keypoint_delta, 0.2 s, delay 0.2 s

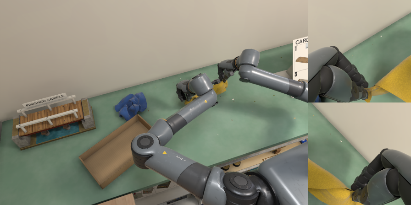R 283 897 868, 0 100 -1, -50 1 87, 0, tips 15 39 124, 24 52 125, 6 50 125, -13 48 121. L 97 899 761, 0 100 0, 50 0 -87, 0, tips 16 -38 125, 24 -52 125, 6 -51 126, -13 -48 121. Camera 1027, -5 77 63, 100 7 0

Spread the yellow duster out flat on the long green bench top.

R501521497499501503500500503t504519493i499487495m500494497r500500500 L501520498499499500500499500t503478492i499511496m500508496r500500500
